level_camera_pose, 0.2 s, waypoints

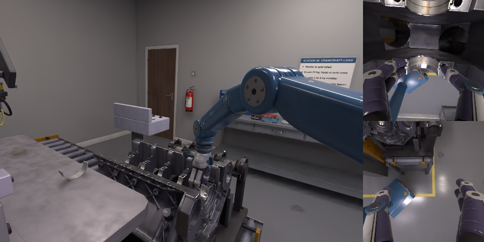R 664 163 630, -36 90 25, 51 -3 86, 126, tips 0 -75 146, 12 74 147, -12 74 147. L 94 410 647, 0 100 -1, 53 0 85, 72, tips 0 46 146, 12 -44 146, -12 -44 146. Camera 730, 1 23 97, 100 -5 0
R666541408464590525551497586126t500500500i500500500m500500500 L524603412500600499553500585072t500500500i500500500m500500500

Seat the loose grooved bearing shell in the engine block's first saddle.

L523602412500600500553500585062t500492500i500504501m500504501
